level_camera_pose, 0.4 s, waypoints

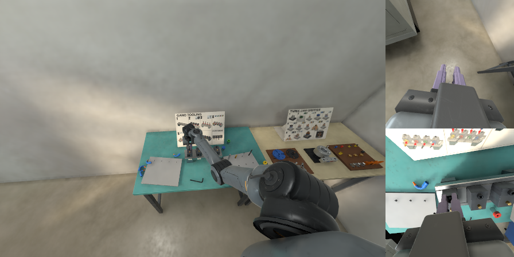R -25 831 586, 0 100 1, 99 -1 13, 12. L -461 707 -189, -59 79 15, 39 12 91, 20. Base. Head -65 46. Camera 1810, 0 72 69, 100 0 0
R494708396500600501599499513012 L385677203441579515539512591020 B500500500 E500500

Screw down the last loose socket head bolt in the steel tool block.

R493708396500600500575500434000
